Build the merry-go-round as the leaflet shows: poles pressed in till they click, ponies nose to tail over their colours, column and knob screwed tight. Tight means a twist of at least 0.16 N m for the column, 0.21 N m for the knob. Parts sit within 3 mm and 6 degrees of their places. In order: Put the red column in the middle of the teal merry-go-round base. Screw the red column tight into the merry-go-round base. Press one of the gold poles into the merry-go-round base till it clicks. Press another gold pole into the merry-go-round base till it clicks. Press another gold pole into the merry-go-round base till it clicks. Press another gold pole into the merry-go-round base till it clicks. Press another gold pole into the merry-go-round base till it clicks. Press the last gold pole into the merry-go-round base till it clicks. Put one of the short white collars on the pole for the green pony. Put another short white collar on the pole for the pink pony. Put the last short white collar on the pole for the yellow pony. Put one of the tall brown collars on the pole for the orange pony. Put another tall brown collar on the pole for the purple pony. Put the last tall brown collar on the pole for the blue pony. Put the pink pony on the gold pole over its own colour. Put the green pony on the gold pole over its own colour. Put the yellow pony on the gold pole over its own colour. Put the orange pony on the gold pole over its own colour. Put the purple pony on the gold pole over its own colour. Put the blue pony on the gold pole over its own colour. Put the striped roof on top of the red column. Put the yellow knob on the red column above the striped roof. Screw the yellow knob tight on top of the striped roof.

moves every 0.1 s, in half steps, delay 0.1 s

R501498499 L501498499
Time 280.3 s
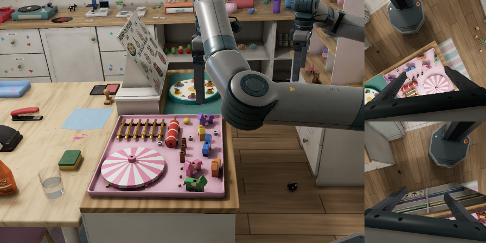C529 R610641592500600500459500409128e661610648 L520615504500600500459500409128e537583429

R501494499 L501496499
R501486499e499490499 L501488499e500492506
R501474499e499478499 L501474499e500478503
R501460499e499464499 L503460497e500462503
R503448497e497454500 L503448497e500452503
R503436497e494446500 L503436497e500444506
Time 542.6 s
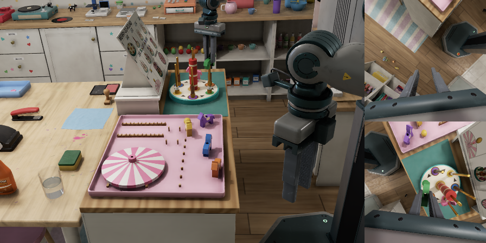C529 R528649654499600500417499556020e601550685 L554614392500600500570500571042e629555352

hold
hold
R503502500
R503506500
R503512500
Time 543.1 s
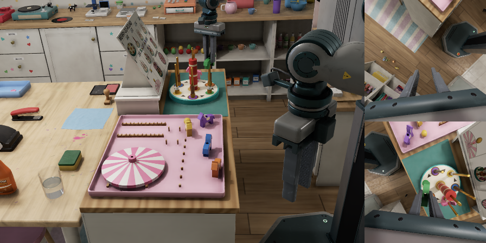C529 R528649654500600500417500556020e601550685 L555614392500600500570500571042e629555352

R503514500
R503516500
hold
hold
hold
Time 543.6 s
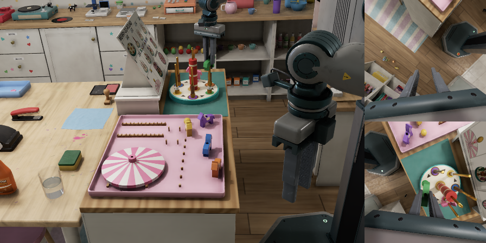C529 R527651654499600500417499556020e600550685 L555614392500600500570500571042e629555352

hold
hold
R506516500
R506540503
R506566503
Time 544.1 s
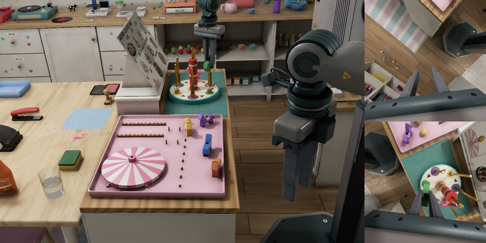C529 R528653654499600500417499556020e600551685 L555614392500600500570500571042e629555352

R507584504
R508594503
R507594502
R507580502
R506564503
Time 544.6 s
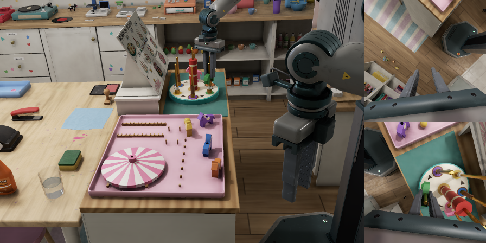C529 R527669654499600499417500556020e595556684 L554614392500600500570500571042e629555352

R506548500
R506536500
R506522500
hold
hold
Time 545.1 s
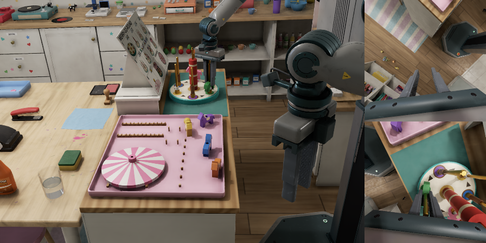C529 R527677654499600500417500556020e591560683 L554614392500600500570500571042e629555352

hold
R503498500500500500500
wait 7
R503498500500500500516
hold
hold
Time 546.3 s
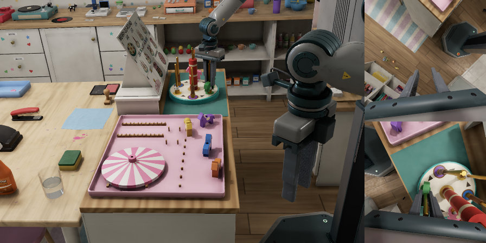C529 R527677654499600500417500556020e591560683 L554614393500600500570500571042e629555352

hold
R500494500
R500474500
R503446500
R504406499501500499500
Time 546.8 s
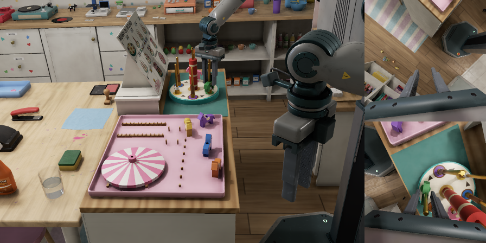C529 R527675654499600500417500556036e591560683 L554614393500600500570500571042e629555352

R503376497501500499503
R500356492501498499500
R495360474500494500495
R482396437499484499500
R469436397499476499500
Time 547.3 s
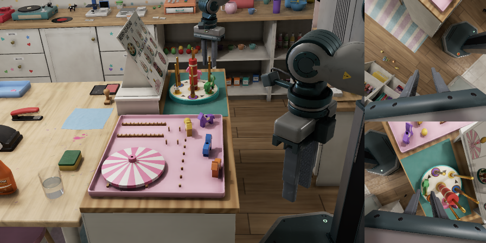C529 R527651652499600500416499554034e598551685 L555614392500600500570500571042e629555352

R462472369499468499500
R459492357500466500500
R461510356500464500500
R461522356500464500500e381564452
R460532362500462500500
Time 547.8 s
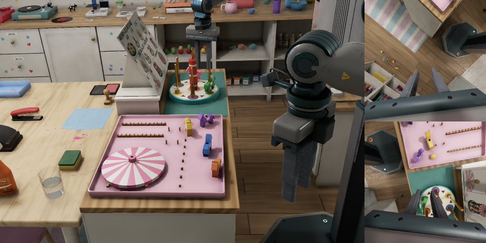C529 R519647626500600500406500535034e584560681 L554614392500600500570500571042e629555352

R460540364500462500500
R458546364500462500500
R455550364500464500500
R455552364499464501500
R456556368499464501500
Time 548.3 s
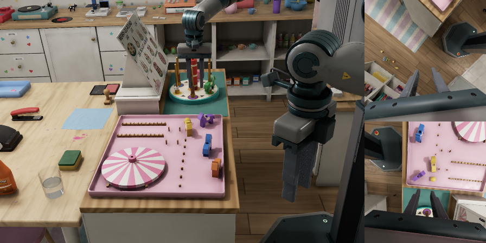C529 R510656598500600500400500509034e561573668 L554614392500600500570500571042e629555352

R459564377499466501500
R464568391499468501500
R474572423500478503500
R486566453500486503500
R494546479
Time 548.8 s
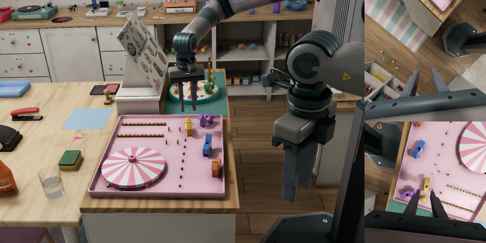C529 R502669576500600500401500488034e544586650 L554614392500600500570500571042e629554352

hold
hold
hold
hold
hold
hold
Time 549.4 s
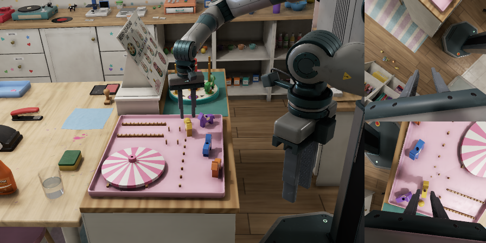C529 R501674574499600500401499486034e543590647 L555614392500600500570500571042e629554352

hold
hold
R500498503
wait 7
R506516503
R508534506500502500500
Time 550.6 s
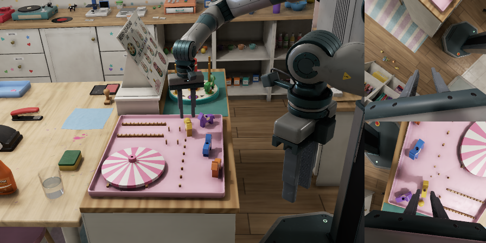C529 R501674574499600500401499486034e543590647 L555614392500600500570500571042e629554352

R510548505
R508552503
R507554502e500520489
R506550503
R503536503
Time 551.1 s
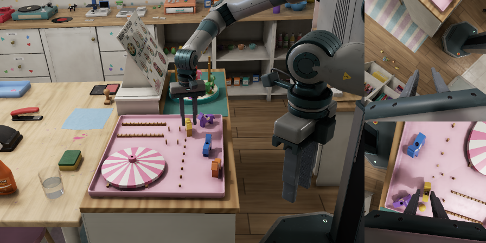C529 R503684575500600500401500487034e544594646 L555614392500600500570500571042e629554352

hold
hold
hold
hold
R503498500500500500466
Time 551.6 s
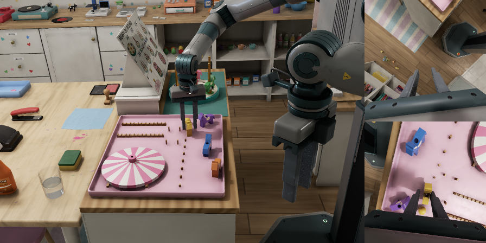C529 R503687575499600500401499487034e544595645 L555614392500600500570500571042e629555352

hold
hold
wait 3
R500472503
R500444506
R500406508
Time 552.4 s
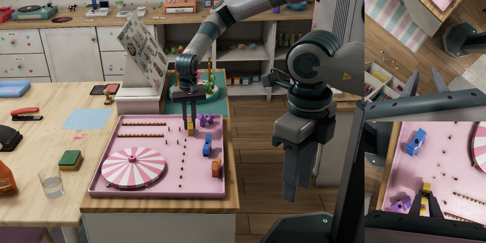C529 R503686575500600500401500487020e544595645 L554614392500600500570500571042e629555352

R501382516499498499500
R496374537499496499500
R487382562499492499500
R479402591501490499500
R474420615501486499500
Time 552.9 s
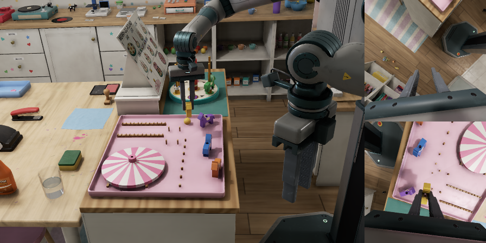C529 R502667578499600500401499485020e545584653 L555614392500600500570500571042e629555352

R470430629500486500500
R472434636500484500500
R472436636500484500500
R472440634500484500500
R472442631501484501500
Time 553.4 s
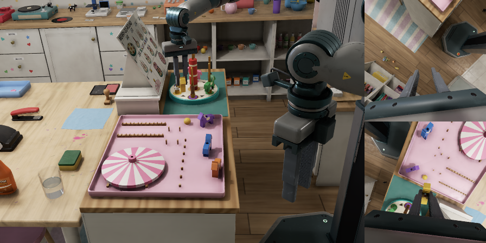C529 R496650605500600499403500475020e555572665 L555614392500600500570500571042e629555352

R472450631501484501500e537458531
R473462635501484501500
R472474642500484500500
R473484646500486500500
R473490646501486501500
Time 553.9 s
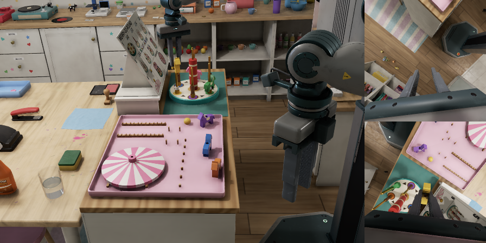C529 R490641632500600499407500464020e564564672 L555614392500600500570500571042e629555352

R476496627501488501500
R483500601503490500500
R490500562
hold
R500498511501498501500
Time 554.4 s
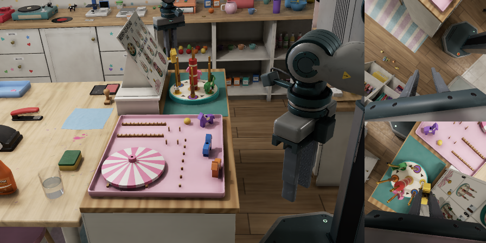C529 R485641656500600499410500457020e567563674 L554614393500600500570500571042e629555352

hold
hold
hold
R501498499
hold
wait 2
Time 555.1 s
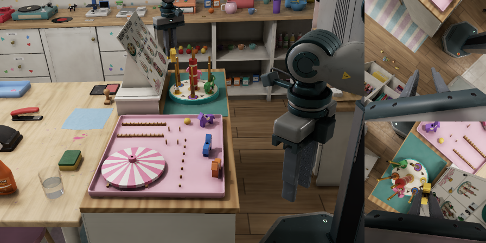C529 R485641657500600500410500456020e568563674 L554614393500600500570500571042e629555352

hold
hold
hold
R503498497
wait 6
R511514498
R520532495
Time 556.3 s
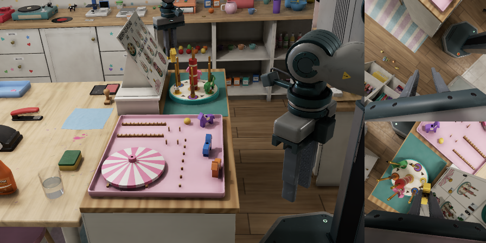C529 R485641657500600500410500456020e568563674 L554614393500600500570500571042e629555352

R527544494
R524544494
R516540496
R507532496
R503522497
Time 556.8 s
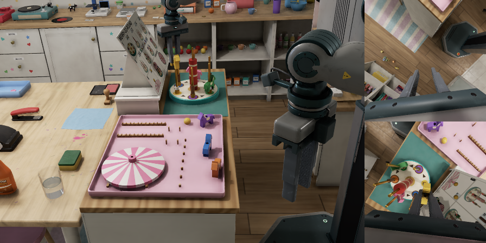C529 R488649656500600500410500456020e570564675 L555614393500600500570500571042e629555352

R501512499501500501500
hold
hold
hold
hold
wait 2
